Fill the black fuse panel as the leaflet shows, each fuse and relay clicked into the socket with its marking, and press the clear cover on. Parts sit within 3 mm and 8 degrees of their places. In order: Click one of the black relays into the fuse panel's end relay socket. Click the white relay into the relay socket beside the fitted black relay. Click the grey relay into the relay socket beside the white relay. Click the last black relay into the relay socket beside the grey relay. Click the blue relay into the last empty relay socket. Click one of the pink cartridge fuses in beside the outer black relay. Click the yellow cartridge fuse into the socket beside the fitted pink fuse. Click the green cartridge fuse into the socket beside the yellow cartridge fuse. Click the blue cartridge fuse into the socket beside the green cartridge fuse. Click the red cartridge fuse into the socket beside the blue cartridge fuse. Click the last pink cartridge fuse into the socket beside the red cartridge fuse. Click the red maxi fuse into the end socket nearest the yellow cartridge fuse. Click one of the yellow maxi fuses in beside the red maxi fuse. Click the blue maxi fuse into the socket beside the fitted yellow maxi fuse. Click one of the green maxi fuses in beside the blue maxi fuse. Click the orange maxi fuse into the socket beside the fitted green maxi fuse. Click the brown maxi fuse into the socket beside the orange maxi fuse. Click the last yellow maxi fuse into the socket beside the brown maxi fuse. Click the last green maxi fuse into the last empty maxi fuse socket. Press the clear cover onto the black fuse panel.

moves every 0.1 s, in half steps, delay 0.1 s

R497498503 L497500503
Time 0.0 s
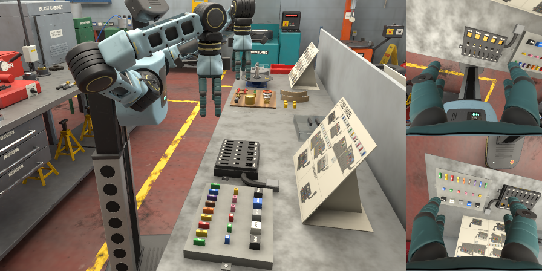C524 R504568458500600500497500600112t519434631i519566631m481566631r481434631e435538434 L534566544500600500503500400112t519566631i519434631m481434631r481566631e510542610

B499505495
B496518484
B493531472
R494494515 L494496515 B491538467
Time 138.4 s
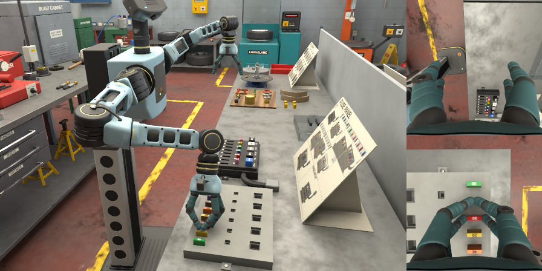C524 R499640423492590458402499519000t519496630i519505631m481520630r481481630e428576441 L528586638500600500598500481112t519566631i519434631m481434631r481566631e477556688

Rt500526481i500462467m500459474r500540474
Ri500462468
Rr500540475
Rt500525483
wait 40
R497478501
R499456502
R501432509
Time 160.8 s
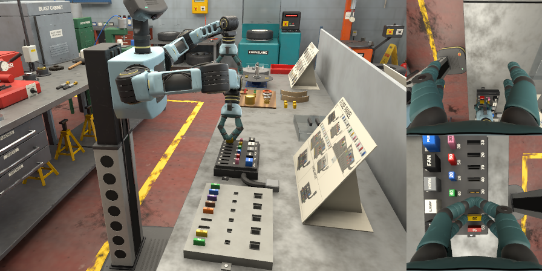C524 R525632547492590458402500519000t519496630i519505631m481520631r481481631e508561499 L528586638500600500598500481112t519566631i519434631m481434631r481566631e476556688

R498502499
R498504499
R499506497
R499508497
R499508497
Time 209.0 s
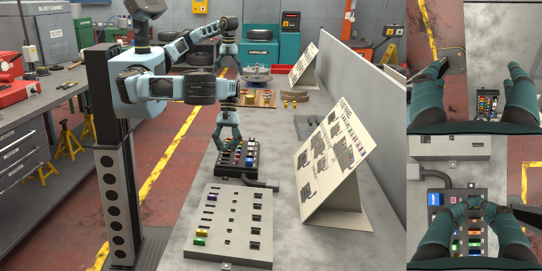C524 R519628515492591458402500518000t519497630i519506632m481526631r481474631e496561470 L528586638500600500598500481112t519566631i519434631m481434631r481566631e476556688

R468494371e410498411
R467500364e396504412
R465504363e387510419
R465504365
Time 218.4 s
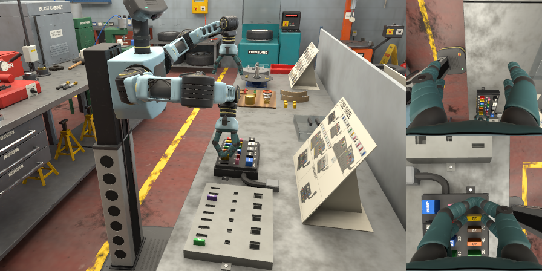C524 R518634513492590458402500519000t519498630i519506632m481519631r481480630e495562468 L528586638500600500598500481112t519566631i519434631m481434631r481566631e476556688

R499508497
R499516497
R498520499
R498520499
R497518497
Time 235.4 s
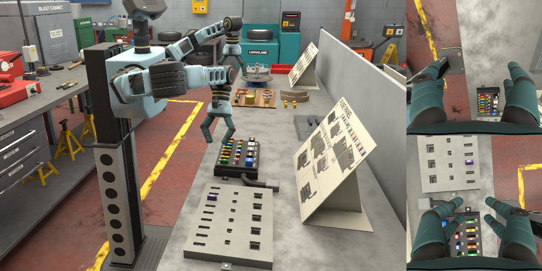C524 R510613497490590459404502526037t519473631i519527631m481527631r481473631e474551457 L533586632500600500596500474112t519566631i519434631m481434631r481566631e485556686

B498514442
B499515436
B499516431
B498517427
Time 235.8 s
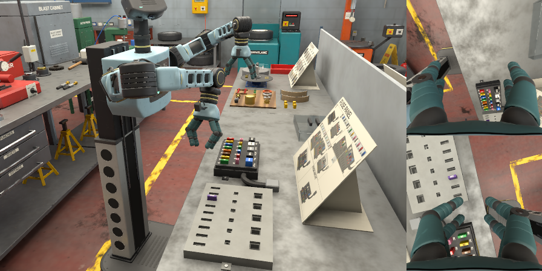C524 R496613490483590461410502543037t519473631i519527631m481527631r481473631e454551456 L543586619500600500590500457112t519566631i519434631m481434631r481566631e505556680

B498518424
B498518421
B498518420
B498519420
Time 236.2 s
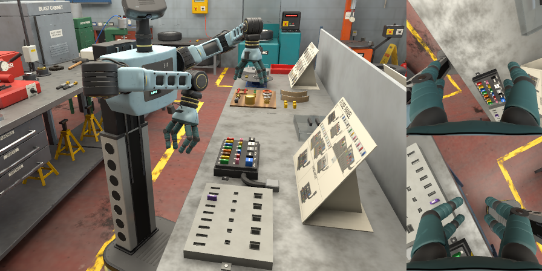C524 R476613484475590466422502562037t519473631i519527631m481527631r481473631e427551461 L552586599500600500578501437112t519566631i519434631m481434631r481566631e529556667

B499519421
L499500502498498499500 B499518423
B498517426
B498516430
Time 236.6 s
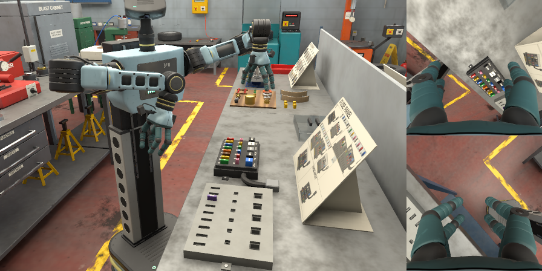C524 R455613483467590473439502579037t519473631i519527631m481527631r481473631e402551472 L556586576500600500561500421112t519566631i519434631m481434631r481566631e550556647

B498515435
B499514441
L497498501 B499512448
B499510456
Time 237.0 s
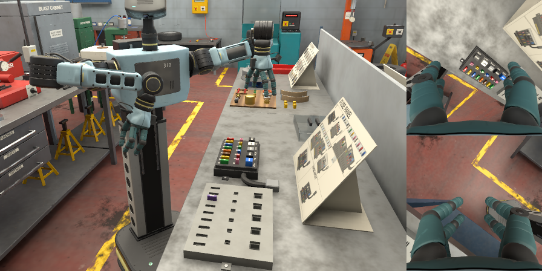C524 R437613486462591480457502590037t519473631i519527631m481527631r481473631e383551486 L554586556500600500544500410112t519566631i519434631m481434631r481566631e564556628

B499508464
B499507472
B499505480
B499502489
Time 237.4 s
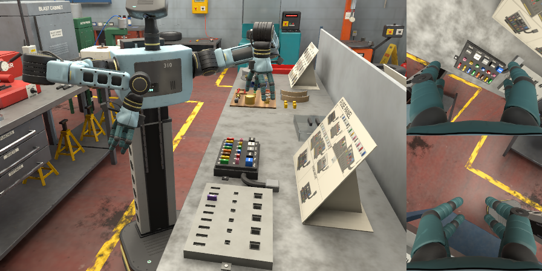C524 R427613489460591485467502595037t519473631i519527631m481527631r481473631e373551496 L552586545500600500533500406112t519566631i519434631m481434631r481566631e570556616

hold
hold
hold
hold
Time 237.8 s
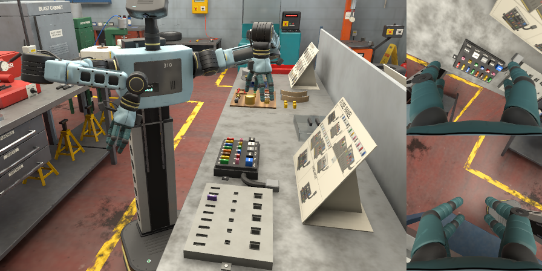C524 R425613490460590485469502595037t519473631i519527631m481527631r481473631e372551497 L551586544500600500531500405112t519566631i519434631m481434631r481566631e570556614

hold
L510504511500494500500t500488500i500512500m500512500r500488500
L525510524500490500500
L542518538500482500500t500489500i500511500m500511500r500489500
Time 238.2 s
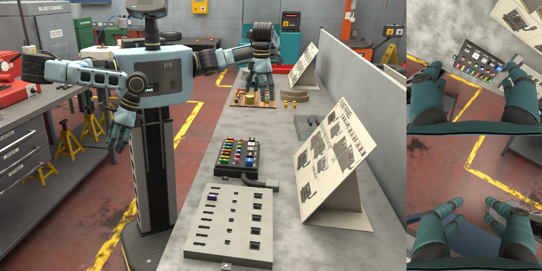C524 R425613490460590485469502595037t519473631i519527631m481527631r481473631e372551497 L552586545500600500533500406104t519559632i519440632m481440632r481560632e570557614

L559526549500476500500t500489499i500510499m500510499r500489499
L575534563500468500500t500489500i500511500m500511500r500489500
L588540573501462498500t500490500i500511500m500511500r500489500
L596542581501460498500t500496500
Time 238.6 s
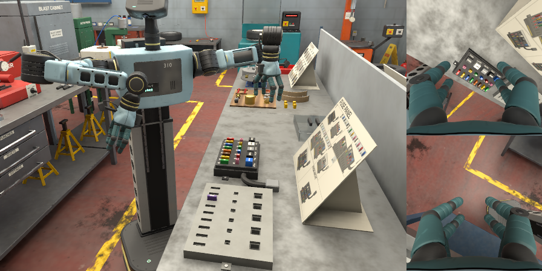C524 R425613490460591486469502595037t519473631i519527631m481527631r481473631e372551497 L563591553499600499547500412077t519545631i519453631m481453631r481547631e570563623

L600542582501458498500t500485499i500522498m500522498r500478498
L600544582501458498500t500496500i500506500m500506500r500494500
L600544582501458498500t500501500i500498500m500498500r500502500
L600544582501458498500t500506500e474538545
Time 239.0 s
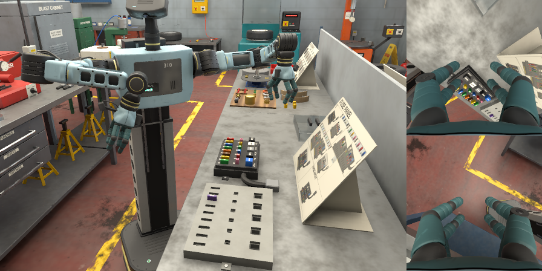C524 R426613490460591485469502595037t519473631i519527631m481527631r481473631e372551497 L580599567499600499567500426054t519536631i519466631m481466631r481534631e566571636

L600542582501458498500
L600544582501458498500
L600544582503458497500
L600544582503456497500
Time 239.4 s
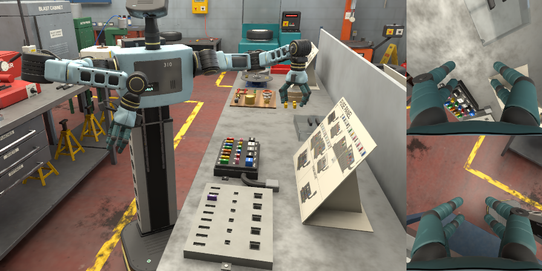C524 R426613490460590485469502595037t519473631i519527631m481527631r481473631e372551497 L598606581499600499583501444065t519541631i519460631m481460631r481540631e561576643

L598542581502456496500
L590540574502454496500
L580538567502454496500e501504498
L572540559502460496500
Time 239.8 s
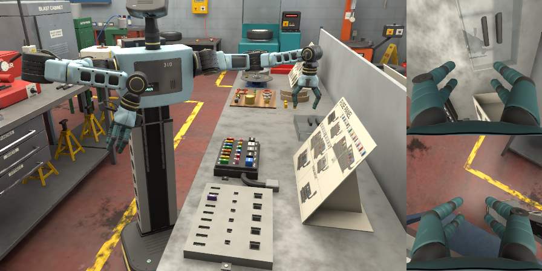C524 R426613490460590485469502595037t519473631i519527631m481527631r481473631e372551497 L614614594499600500595501468066t519541631i519459631m481459631r481541631e560577645

L567546557502468496500
L560554548500480496500
L548558540
L530556526
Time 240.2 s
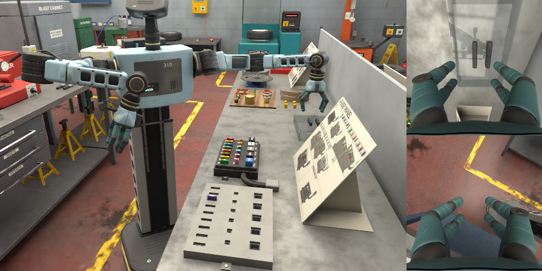C524 R426613490460590485469502595037t519473631i519527631m481527631r481473631e372551497 L625623603499600500599501485066t519541631i519459631m481459631r481541631e561577644

L512548512
L503534503501500498500
L498522499
L497512501
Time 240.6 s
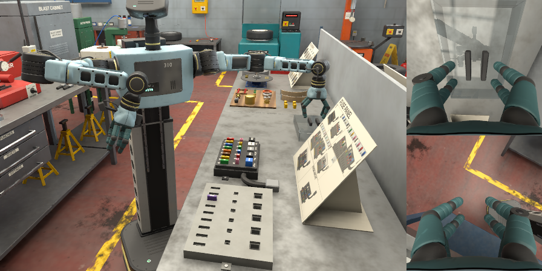C524 R426613490460590485469502595037t519473631i519527631m481527631r481473631e372551497 L628631606500600500599500486066t519541631i519459631m481459631r481541631e561576643

L497506501
L497504501
hold
hold
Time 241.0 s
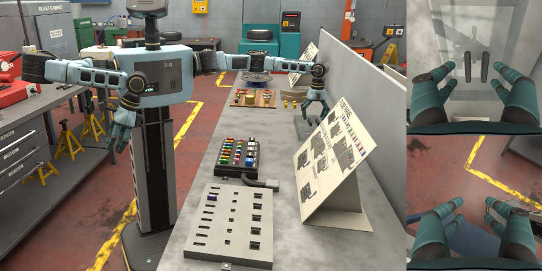C524 R426613490460590485469502595037t519473631i519527631m481527631r481473631e372551497 L628632606500600500599500486066t519541631i519459631m481459631r481541631e561576643

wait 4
L497496501
hold
hold
hold
L502504501
L507512503500502500500
L506524502
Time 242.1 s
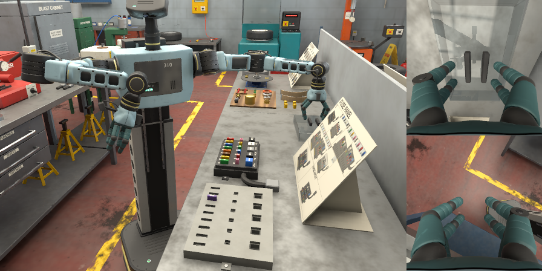C524 R426613490460590485469502595037t519473631i519527631m481527631r481473631e372551497 L628633605500600500599500486066t519541631i519459631m481459631r481541631e561576643

L504530502
L499524502
L497516501e501506498
Le501510498
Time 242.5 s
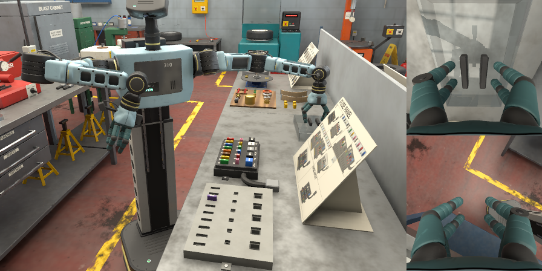C524 R426613490460590485469502595037t519473631i519527631m481527631r481473631e372551497 L629637606500600500599500485066t519541631i519459631m481459631r481541631e562576642

L497502501
hold
hold
hold
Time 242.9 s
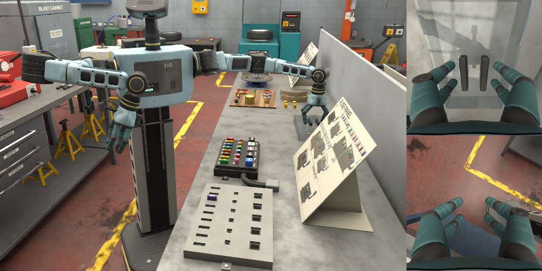C524 R426613490460590485469502595037t519473631i519527631m481527631r481473631e372551497 L629638606500600500599500485066t519541631i519459631m481459631r481541631e562577642

Lt500495500i500505500m500505500r500495500
hold
Lt500495500
Lt500495500i500505500m500505500r500495500
Lt500495500i500505500m500505500r500495500
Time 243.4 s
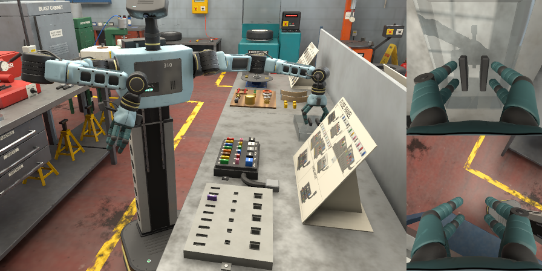C524 R426613490460590485469502595037t519473631i519527631m481527631r481473631e372551497 L629638606500600500599500485057t519536631i519463631m481463631r481537631e562577642

Lt500495500i500505500m500505500r500495500
Lt500495500i500505500m500505500r500495500
Lt500495500i500505500m500505500r500495500
Lt500501500i500501500m500501500r500495500
